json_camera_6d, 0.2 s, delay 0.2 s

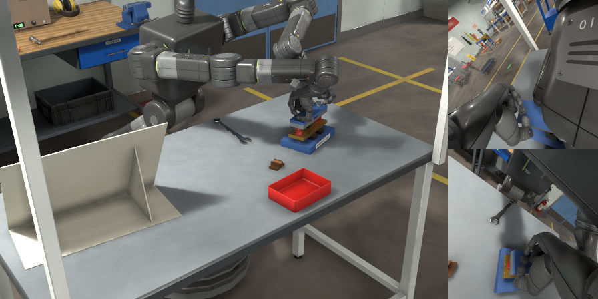R 241 -95 1861, 3 88 48, -48 -40 78, 13, tips 17 27 107, 18 67 108, 6 44 74, -10 40 66, -21 40 59. L 313 -145 1950, 4 88 47, -100 2 4, 13, tips 18 -27 107, 17 -67 108, 6 -44 74, -10 -40 66, -21 -39 59. Base. Camera 909, -4 -88 -47
{"right": {"position": [0.241, -0.095, 1.861], "rotation": [-0.876, 0.258, -0.409, -0.482, -0.405, 0.777], "gripper": 0.013, "thumb": [0.017, 0.027, 0.107], "index": [0.018, 0.067, 0.108], "middle": [0.006, 0.044, 0.074], "ring": [-0.010, 0.040, 0.066], "little": [-0.021, 0.040, 0.059]}, "left": {"position": [0.313, -0.145, 1.950], "rotation": [-0.025, 0.475, -0.880, -0.999, 0.020, 0.039], "gripper": 0.013, "thumb": [0.018, -0.027, 0.107], "index": [0.017, -0.067, 0.108], "middle": [0.006, -0.044, 0.074], "ring": [-0.010, -0.040, 0.066], "little": [-0.021, -0.039, 0.059]}, "base": [0.000, 0.000, 0.000]}

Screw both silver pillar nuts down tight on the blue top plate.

{"right": {"position": [0.242, -0.095, 1.861], "rotation": [-0.875, 0.256, -0.410, -0.482, -0.400, 0.780], "gripper": 0.005, "thumb": [0.017, 0.032, 0.107], "index": [0.018, 0.061, 0.108], "middle": [0.006, 0.044, 0.074], "ring": [-0.010, 0.040, 0.065], "little": [-0.022, 0.040, 0.059]}, "left": {"position": [0.313, -0.147, 1.951], "rotation": [-0.026, 0.476, -0.879, -0.999, 0.019, 0.039], "gripper": 0.005, "thumb": [0.018, -0.032, 0.107], "index": [0.018, -0.061, 0.108], "middle": [0.006, -0.044, 0.074], "ring": [-0.010, -0.040, 0.066], "little": [-0.021, -0.039, 0.059]}, "base": [0.000, 0.000, 0.000]}
